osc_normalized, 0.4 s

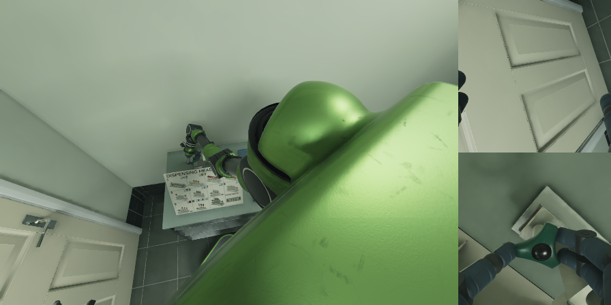R 599 -346 119, 0 0 -100, 13 -99 0, 37, tips 0 -25 145, 12 27 146, -12 30 147. L 427 421 184, 68 18 -71, -68 -18 -71, 126, tips 0 75 145, 12 -74 147, -12 -74 147. Base. Head -52 55. Camera 79 -58 994, 35 -45 -82, -79 -61 0

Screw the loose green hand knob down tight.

[0.012, -0.002, -0.004, -0.001, 0.009, -0.449, 0.65, 0.000, 0.000, 0.000, 0.000, 0.000, 0.000, 0.000, 0.000, 0.000, 0.000, 0.000, 0.000, 0.000, 0.000, 0.000, -1.00, 0.000, 0.000, 0.000, 0.000, 0.000, 0.000, 0.000, 0.000, 0.000, 0.000, 0.000, 0.000, 0.000, 0.000]
